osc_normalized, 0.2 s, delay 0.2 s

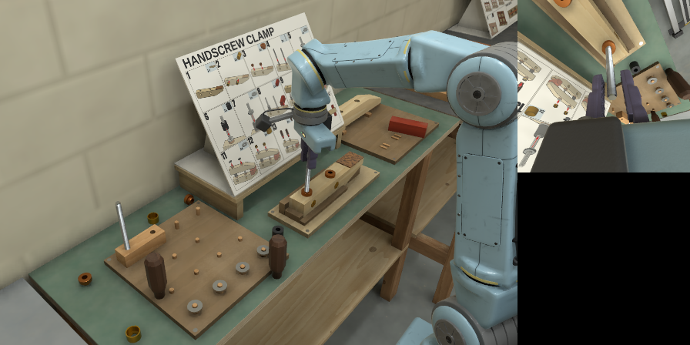R 469 -65 144, 0 0 -100, -87 49 0, 20. Base. Camera 14 614 665, 54 -62 -57, -76 -65 0

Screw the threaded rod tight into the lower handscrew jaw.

[-0.004, 0.023, -0.001, 0.001, 0.000, 0.612, 0.43, 0.000, 0.000, 0.000]
